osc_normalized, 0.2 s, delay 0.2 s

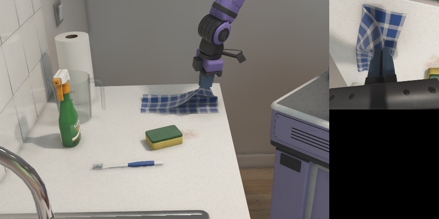R 514 396 99, 20 -3 -98, -88 43 -20, 2. Camera -334 1364 671, 65 -60 -46, -69 -72 -4

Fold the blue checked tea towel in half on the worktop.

[-0.042, -0.001, -0.157, -0.031, -0.016, 0.114, 1.00]
